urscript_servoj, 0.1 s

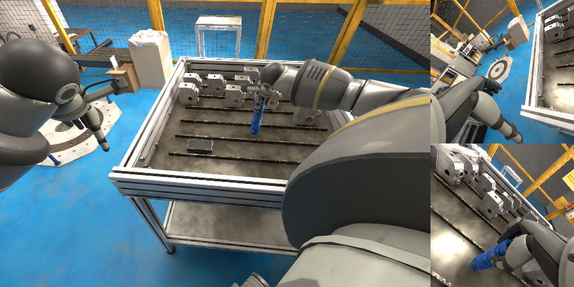R joints 27 75 -18 95 42 -65 64, 565 -551 128, 0 0 -100, 71 -71 0, 27, tips 13 19 104, 17 56 105, 3 61 105, -10 57 102, -24 55 92. L joints 84 13 -61 108 35 -109 69, 596 -38 274, 0 0 -100, -100 0 0, 81, tips 13 10 103, 18 -89 104, 3 -89 105, -11 -90 102, -24 -88 86. Torso joints 208. Camera 210 -51 550, 53 -44 -73, -64 -77 0
servoj([0.4783, 1.3134, -0.3098, 1.6653, 0.7314, -1.1362, 1.1141]) # right
rq_move(170) # right
set_thumb([0.013, 0.019, 0.104]) # right
set_index([0.017, 0.056, 0.105]) # right
set_middle([0.003, 0.061, 0.105]) # right
set_ring([-0.010, 0.057, 0.102]) # right
set_little([-0.024, 0.055, 0.092]) # right
servoj([1.4732, 0.2319, -1.0655, 1.8829, 0.6077, -1.9043, 1.2014]) # left
rq_move(0) # left
set_thumb([0.013, 0.010, 0.103]) # left
set_index([0.018, -0.089, 0.104]) # left
set_middle([0.003, -0.089, 0.105]) # left
set_ring([-0.011, -0.090, 0.102]) # left
set_little([-0.024, -0.088, 0.086]) # left
set_torso([0.208])

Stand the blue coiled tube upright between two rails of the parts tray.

servoj([0.4773, 1.3135, -0.3099, 1.6653, 0.7315, -1.1351, 1.1145]) # right
rq_move(167) # right
set_thumb([0.013, 0.019, 0.103]) # right
set_index([0.017, 0.057, 0.105]) # right
set_middle([0.003, 0.062, 0.105]) # right
set_ring([-0.010, 0.058, 0.102]) # right
set_little([-0.024, 0.056, 0.092]) # right
